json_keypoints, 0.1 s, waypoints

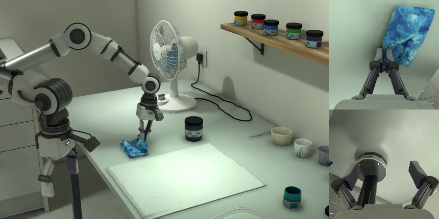R 680 -248 239, 0 -1 -100, 0 -100 1, 96. L 599 449 32, -12 -13 -98, -68 -71 18, 3. Camera 1233 -1062 806, -32 87 -37, 94 33 -2
{"right": {"points": [680.0, -247.0, 359.2, 679.6, -189.7, 238.8, 679.6, -305.7, 239.5]}, "left": {"points": [613.9, 464.5, 149.9, 591.2, 440.9, 33.9, 607.0, 457.3, 29.7]}}

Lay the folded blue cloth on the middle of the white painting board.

{"right": {"points": [679.6, -247.8, 359.2, 678.8, -189.5, 239.4, 680.0, -305.5, 239.1]}, "left": {"points": [611.8, 462.2, 148.0, 592.4, 442.4, 30.0, 616.2, 467.0, 27.0]}}
